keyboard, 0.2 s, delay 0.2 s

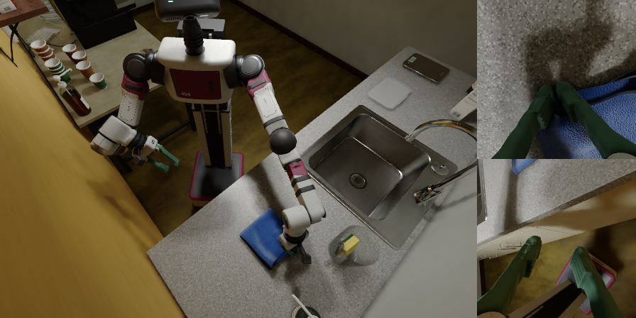R -239 714 402, 64 75 -19, -77 61 -17, 38. L 201 861 141, 15 96 -25, -85 0 -52, 3. Camera 1791, 1 86 51, 100 -1 0

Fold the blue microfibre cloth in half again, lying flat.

L> d1 r4 z2
